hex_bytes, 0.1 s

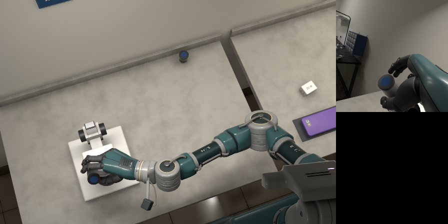R -173 1287 288, -71 70 -7, -67 -63 40, 52, tips 15 13 124, 24 81 125, 7 81 125, -10 41 66, -21 39 59. Base. Camera 2373, 3 94 35, 100 -3 0

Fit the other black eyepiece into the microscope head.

80080579680080080071D8037EC7FC8008107F9800813800800800800800800800800800800
